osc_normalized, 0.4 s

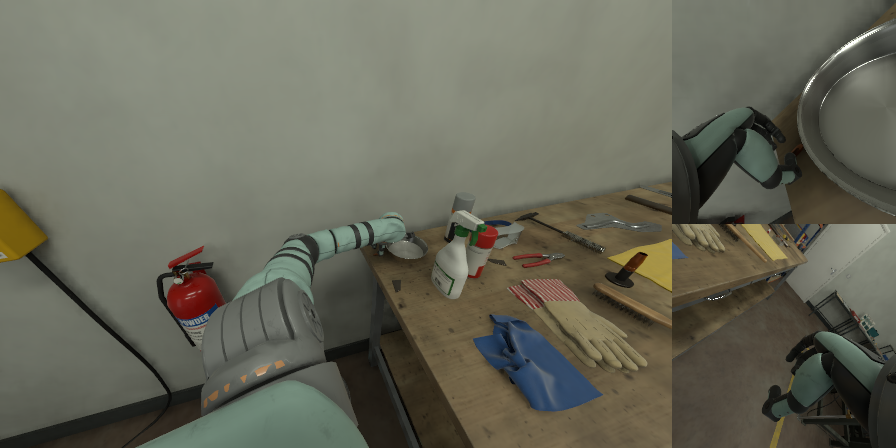R 385 -228 286, 0 0 -100, 98 -22 0, 25, tips 13 13 91, 13 65 91, 5 37 63. L 435 623 169, 0 0 -100, -7 -100 0, 10, tips 14 -23 91, 14 -55 92, 6 -37 62. Base. Head 66 32. Camera 56 83 727, 32 77 -55, 91 -41 -5

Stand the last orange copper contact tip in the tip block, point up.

[0.000, 0.000, 0.000, 0.000, 0.000, 0.000, 0.36, 0.000, 0.000, 0.000, 0.000, 0.000, 0.000, 0.000, 0.000, 0.000, 0.008, -0.002, -0.117, -0.005, 0.005, 0.001, 0.76, 0.000, 0.000, 0.000, 0.000, 0.000, 0.000, 0.000, 0.000, 0.000, 0.000, 0.000, 0.000, 0.000, 0.000]
